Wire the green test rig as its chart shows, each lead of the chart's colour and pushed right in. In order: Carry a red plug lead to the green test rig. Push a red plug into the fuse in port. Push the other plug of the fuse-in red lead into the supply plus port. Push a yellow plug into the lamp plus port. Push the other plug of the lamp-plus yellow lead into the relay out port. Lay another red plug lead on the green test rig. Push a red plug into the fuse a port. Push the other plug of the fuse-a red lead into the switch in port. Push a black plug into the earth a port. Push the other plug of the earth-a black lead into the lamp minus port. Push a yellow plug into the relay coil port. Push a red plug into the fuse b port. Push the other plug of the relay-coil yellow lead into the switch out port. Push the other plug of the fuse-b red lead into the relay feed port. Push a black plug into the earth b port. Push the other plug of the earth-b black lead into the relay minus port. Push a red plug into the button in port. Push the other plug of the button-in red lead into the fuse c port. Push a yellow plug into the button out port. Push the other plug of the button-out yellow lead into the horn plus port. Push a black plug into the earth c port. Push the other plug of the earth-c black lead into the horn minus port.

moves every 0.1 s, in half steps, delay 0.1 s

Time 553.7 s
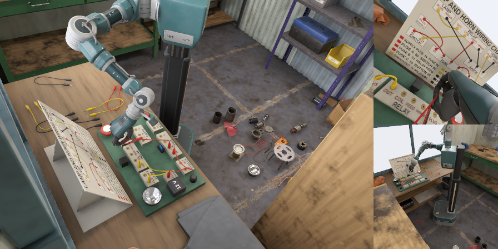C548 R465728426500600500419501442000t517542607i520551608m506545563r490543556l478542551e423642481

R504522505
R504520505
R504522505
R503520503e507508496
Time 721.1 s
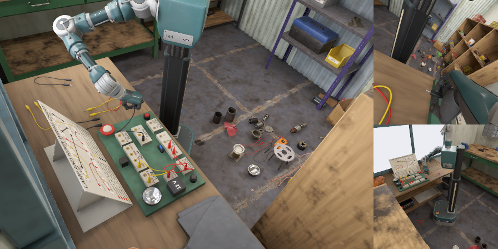C548 R469735485506600503592493538001t517535606i520556607m507545563r490543556l478541551e394670530

R525430485498504507500e500476477
R526434478498502505500
R530442477498502505500
R530448477498502505500
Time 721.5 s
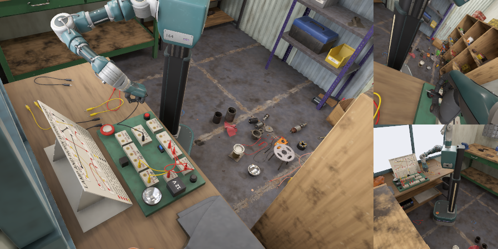C548 R474721482502600501593498536001t517535606i520556607m507545563r490543556l478541551e394666526

R531452474494502502500
R533454472491502499500
R539456466490502495500
R543458460490502495500
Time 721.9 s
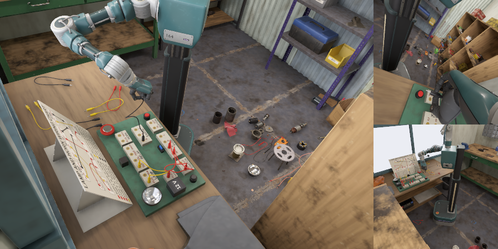C548 R480711476501600496594500535001t517535606i520556607m507545563r490543556l478541551e396664519

R548462454488502496500
R550464453489502498500
R547466452490502497500e526490451
R544468449490502497500
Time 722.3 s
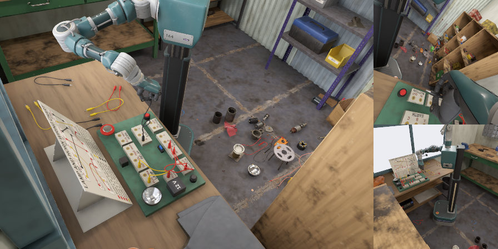C548 R489704466504599489594500534001t517535606i520556607m507545563r490543556l478541551e401664509

R541474448488502496500t503509497
R543480445488502496500
R541490448485502494500
R540498450483500493500
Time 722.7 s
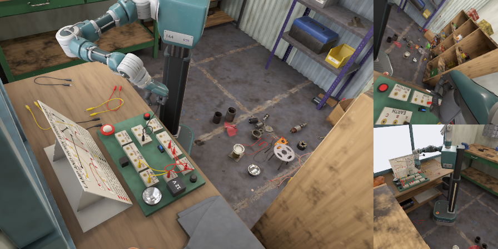C548 R498699454506598482595500532001t517535606i520556608m507545563r490543556l478541551e407663500

R537502447478500493500
R534504440477500493500
R532504432477500493500
R531504430477500493500
